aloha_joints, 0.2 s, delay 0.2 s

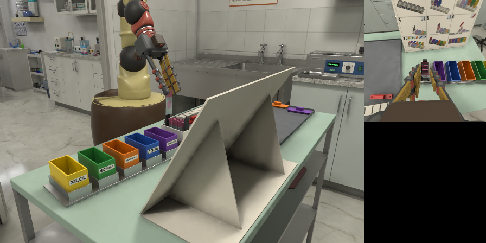R joints 59 -6 15 124 51 21 -79, 368 -414 1052, 51 -31 -80, -44 -90 7, 25. Torso joints 157. Base. Camera 654 -1190 1226, -28 90 -32, 95 30 0
[1.035, -0.112, 0.260, 2.169, 0.891, 0.372, -1.370, 0.19, 0.157, 0.000, 0.000, 0.000]

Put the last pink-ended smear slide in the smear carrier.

[1.034, -0.122, 0.390, 2.134, 1.070, 0.327, -1.555, 0.13, 0.157, 0.000, 0.000, 0.000]
